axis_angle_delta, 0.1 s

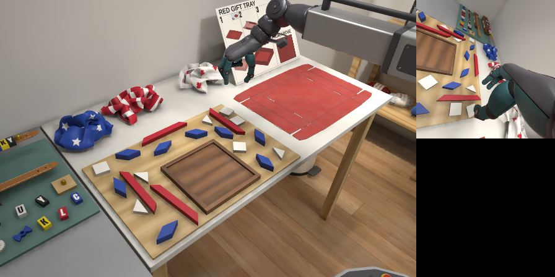R 736 274 975, 1 1 -100, 34 94 1, 49, tips 15 14 122, 24 80 123, 6 77 123, -9 32 79, -18 32 70. Base. Camera -9 816 1492, 66 -40 -64, -49 -87 4

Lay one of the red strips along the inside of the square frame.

position: 0.8 1.9 -7.1; rotation: 0.03 0.02 1.00 22.5; gripper: 3.9; thumb: 0.0 0.5 0.0; index: 0.0 -0.7 0.0; middle: 0.0 -0.4 0.0; ring: 0.0 0.0 0.0; little: 0.0 0.0 0.0
base: 0.0 0.0 0.0
